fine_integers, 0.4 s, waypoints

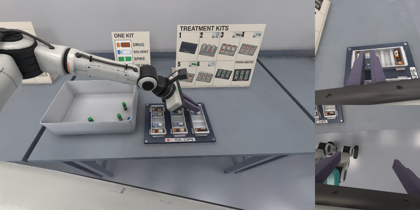R 290 -329 322, 0 0 -100, 0 -100 0, 128. L 478 -93 70, 19 -72 -67, -97 -26 0, 12. Base. Head 10 52. Camera 144 13 487, 60 11 -79, 17 -98 0
29015,-32904,32204,31415,-2,-8,12800,47762,-9276,7039,19724,-15134,8857,1232,0,0,0,1746,9097

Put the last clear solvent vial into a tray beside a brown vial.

29050,-32953,32155,31416,-1,0,12800,46083,-5511,11039,24401,-12086,8361,1232,11,-9,-5,1776,9101
